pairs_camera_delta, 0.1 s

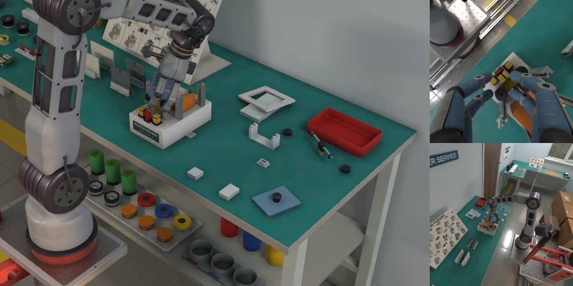R -148 -115 1792, -39 76 52, -7 -59 80, 30, tips 18 -23 147, 18 23 147, -18 23 146, -18 -23 146. Base. Camera 1100, 2 -80 -59

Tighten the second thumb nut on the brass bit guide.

position x=+1 y=+3 z=-2 rotation rx=+0.2 ry=-8.0 rz=-5.9 grip=+1 thumb thumb_x=+0 thumb_y=+1 thumb_z=+0 index index_x=+0 index_y=-1 index_z=+0 middle middle_x=+0 middle_y=+0 middle_z=+0 ring ring_x=+0 ring_y=+0 ring_z=+0 | base forward=+0 left=+0 turn_left=+0.0
